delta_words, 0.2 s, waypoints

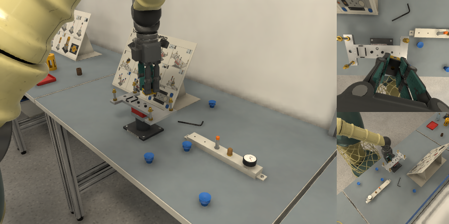R -64 374 853, 0 100 -1, 48 -1 -88, 25. Camera 576, 0 48 87, 100 1 0

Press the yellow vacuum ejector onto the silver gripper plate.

R left 35 down 5 away 45 ccw 7 close 25
